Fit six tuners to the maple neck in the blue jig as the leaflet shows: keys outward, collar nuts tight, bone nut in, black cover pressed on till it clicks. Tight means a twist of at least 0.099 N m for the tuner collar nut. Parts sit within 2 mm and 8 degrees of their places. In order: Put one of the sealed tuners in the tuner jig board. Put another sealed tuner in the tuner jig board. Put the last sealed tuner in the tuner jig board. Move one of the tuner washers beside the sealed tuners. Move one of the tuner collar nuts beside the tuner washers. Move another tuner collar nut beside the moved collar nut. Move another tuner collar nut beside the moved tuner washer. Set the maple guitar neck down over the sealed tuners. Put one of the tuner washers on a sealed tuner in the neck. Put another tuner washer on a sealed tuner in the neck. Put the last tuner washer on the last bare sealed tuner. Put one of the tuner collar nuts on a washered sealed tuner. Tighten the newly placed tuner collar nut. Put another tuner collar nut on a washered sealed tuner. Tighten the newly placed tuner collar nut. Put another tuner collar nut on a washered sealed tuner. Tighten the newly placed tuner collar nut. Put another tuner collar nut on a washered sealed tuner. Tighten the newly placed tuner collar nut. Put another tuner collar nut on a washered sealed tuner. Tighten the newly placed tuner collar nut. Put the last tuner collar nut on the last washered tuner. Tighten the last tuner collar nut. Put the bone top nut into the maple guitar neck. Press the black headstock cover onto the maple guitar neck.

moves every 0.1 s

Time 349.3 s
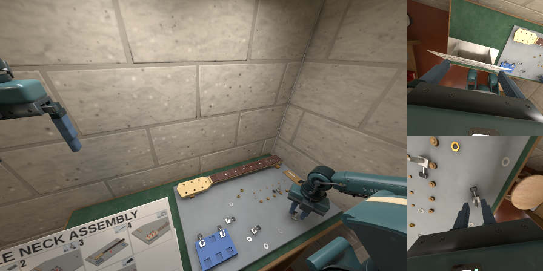C532 R595642323500600500579500438027e626546269 L420544300500600500593500537110e380512241 E478532

R501515500
R500512500
R500509499500501500500
hold
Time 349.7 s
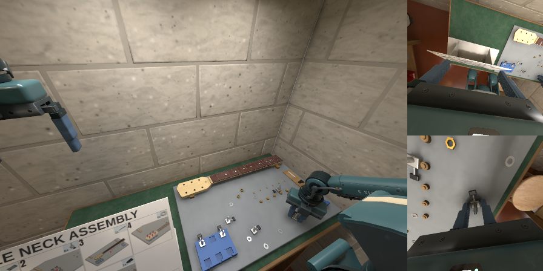C532 R595647323500600500578500438027e625546273 L420544300500600500593500537110e380512241 E478532

hold
hold
R500500500500500500482
hold
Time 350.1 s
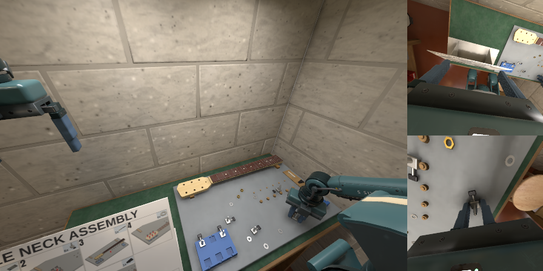C532 R595647323500600500578500438021e625546273 L420544300500600500593500537110e380512241 E478532

hold
hold
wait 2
R500494500
R499487500500499500500
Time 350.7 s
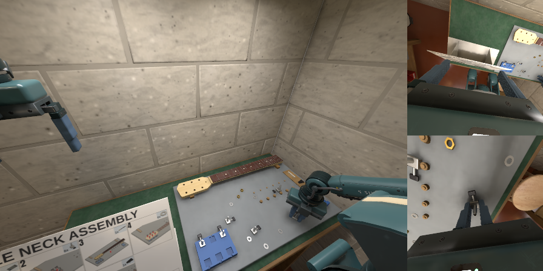C532 R595646323500600500578500438019e625546272 L420544300500600500593500537110e380512241 E478532

R493479499500497500500
R484475497500495500500
R470473493500490500500
R459475490500486500500
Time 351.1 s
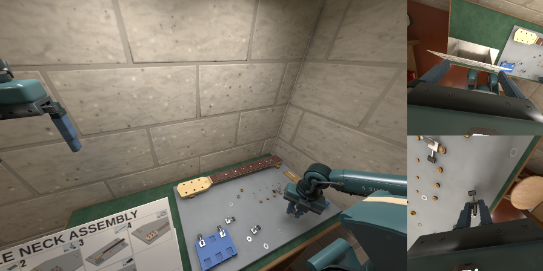C532 R586636321500600500584500447019e626545269 L420544300500600500593500537110e380512241 E478532

R452480489500484500500
R449485488500483500500
R448489488500482500500
R447491487500482500500
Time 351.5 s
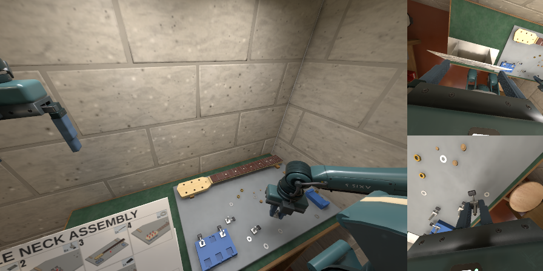C532 R565630317500600500595500469019e624546278 L420544300500600500593500537110e380512241 E478532

R447493487500482500500
R446494487500482500500
R447496487499482500500e468505552
R447498487499482501500e461503552
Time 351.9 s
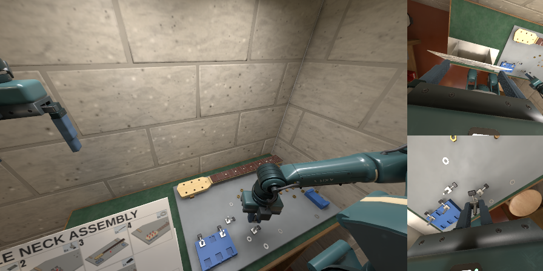C532 R542628312501600500600499495019e613548298 L420544300500600500593500537110e380512241 E478532

R448500488500482501500e454503550
R448502488500482500500
R449504488500482500500
R449507488500483501500
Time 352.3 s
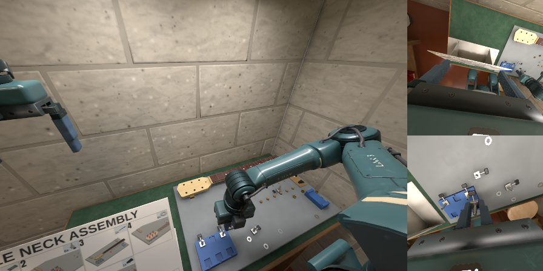C532 R520629307501600500598499521019e593551318 L420544300500600500593500537110e380512241 E478532

R456512490500486501500
R467517493500489500500
R481522496500493500500
R493524498
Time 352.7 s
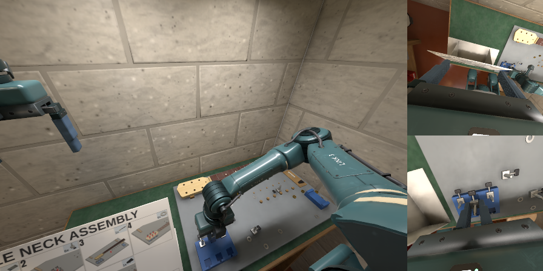C532 R508637305501600500594499534019e575557326 L420544300500600500593500537110e380512241 E478532

R500519500
R501513500500500501500e498503500
R500506500e499501500
R500502500
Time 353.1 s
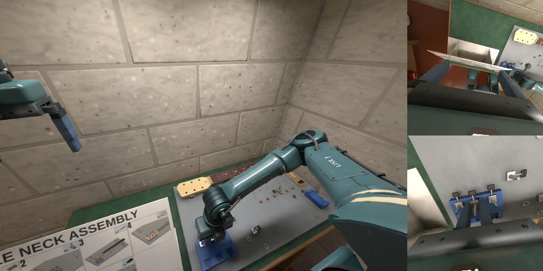C532 R508642304500600500594500534019e574559326 L420544300500600500593500537110e380512241 E478532

hold
hold
R500501500501500502500
R499503501503500507500
R499504501504500510500
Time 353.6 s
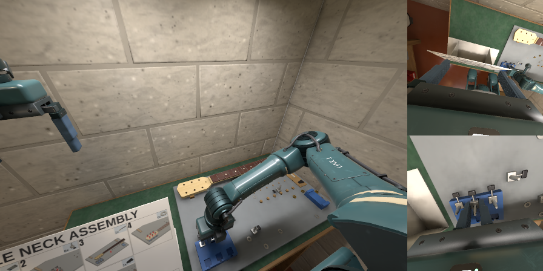C532 R508642305496600502594503534019e576560325 L420544300500600500593500537110e380512241 E478532

R499503500504500510500
R500502499503500507500
R501501499
R502500499
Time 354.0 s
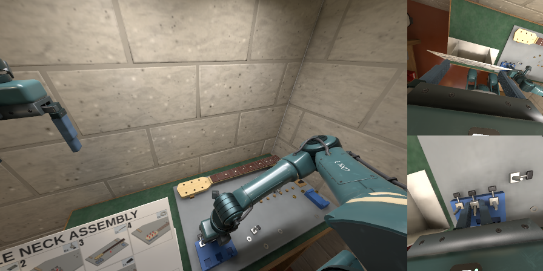C532 R508643305486599507593511534019e581561322 L420544300500600500593500537110e380512241 E478532

R502500499499500499500
R502501500498500496500
R501502500497500492500
R500503500496500491500
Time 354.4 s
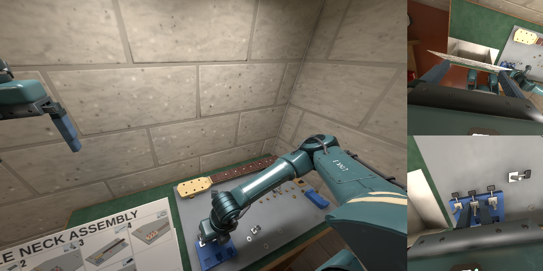C532 R508644305491600504594507534019e579561324 L420544300500600500593500537110e380512241 E478532

R500503500496500492500
R500503501498500494500
R499503501
hold
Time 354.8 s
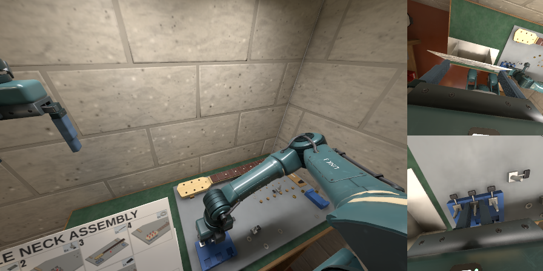C532 R508645305500600500594499534019e574561325 L420544300500600500593500537110e380512241 E478532

R499502501
hold
hold
R500500500500500500500
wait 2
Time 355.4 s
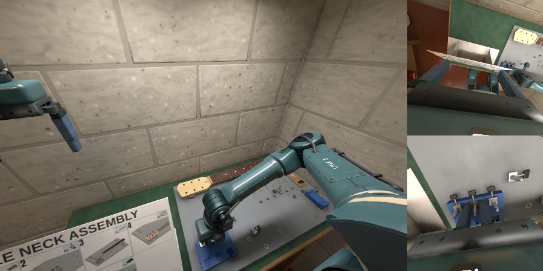C532 R508645305501600500594499534019e573561326 L420544300500600500593500537110e380512241 E478532

hold
R500500500500500500515
R500500500500500500507
hold
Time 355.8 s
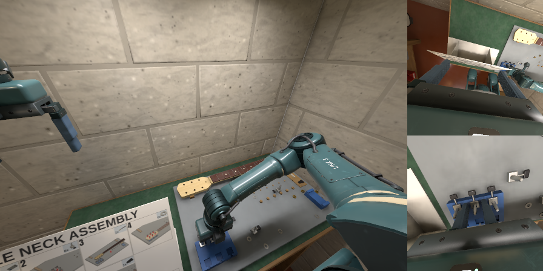C532 R508645305501600500594499534033e573561326 L420544300500600500593500537110e380512241 E478532

hold
hold
hold
hold
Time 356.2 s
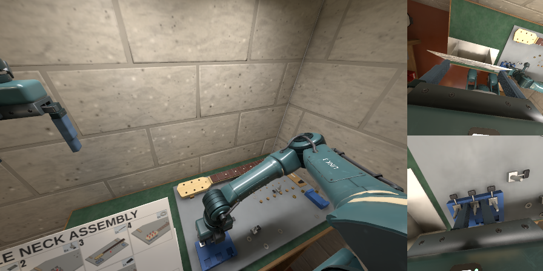C532 R508645305501600500594499534026e573561326 L420544300500600500593500537110e380512241 E478532

R499494501500500501500
R499487501
R501475501500501500500
R504468500500503500508
